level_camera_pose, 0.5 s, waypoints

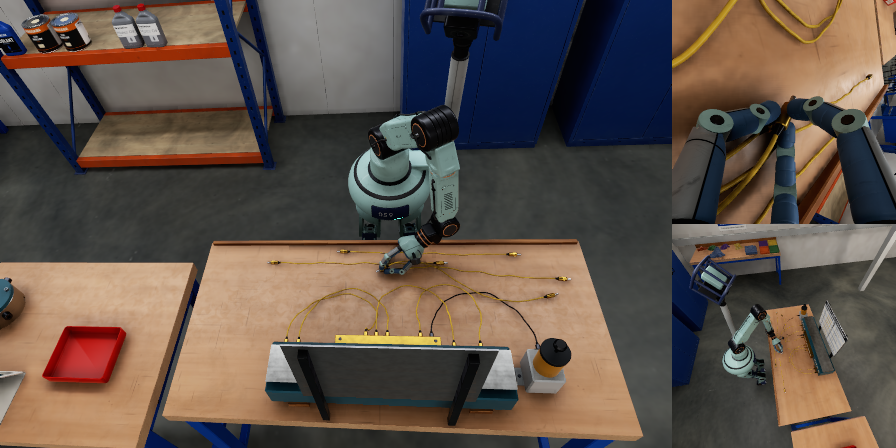R 41 1288 835, -79 54 -28, -55 -42 72, 10, tips 0 -12 146, 12 5 146, -11 8 147. Base. Camera 1310, -8 78 62, 100 10 0
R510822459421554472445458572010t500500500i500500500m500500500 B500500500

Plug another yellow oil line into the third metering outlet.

R508815456423554467441458569000t500503499i494497497m504497498
